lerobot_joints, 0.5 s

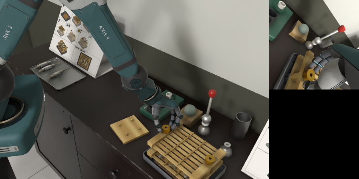R joints 1 27 127 -9 -22, 545 -6 965, 1 -23 -97, 96 29 -5, 31, tips 15 25 124, 23 72 125, 6 71 125. Torso joints 708. Base. Camera 343 -625 1597, 12 79 -60, 99 -15 1
{"j1.pos": 0.8, "j2.pos": 26.7, "j3.pos": 126.8, "j4.pos": -9.4, "j5.pos": -22.3, "grip.pos": 33, "thumb_x.pos": 15.0, "thumb_y.pos": 25.1, "thumb_z.pos": 124.0, "index_x.pos": 23.5, "index_y.pos": 71.6, "index_z.pos": 125.3, "middle_x.pos": 6.3, "middle_y.pos": 71.1, "middle_z.pos": 124.6, "t1.pos": 708.2, "forward.pos": 0.0, "left.pos": 0.0, "turn_left.pos": 0.0}

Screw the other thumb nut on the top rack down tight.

{"j1.pos": 0.8, "j2.pos": 27.2, "j3.pos": 126.7, "j4.pos": -9.8, "j5.pos": -22.3, "grip.pos": 26, "thumb_x.pos": 14.6, "thumb_y.pos": 28.2, "thumb_z.pos": 124.6, "index_x.pos": 23.6, "index_y.pos": 67.4, "index_z.pos": 125.4, "middle_x.pos": 6.3, "middle_y.pos": 68.3, "middle_z.pos": 124.9, "t1.pos": 708.2, "forward.pos": -0.1, "left.pos": 0.0, "turn_left.pos": 0.0}
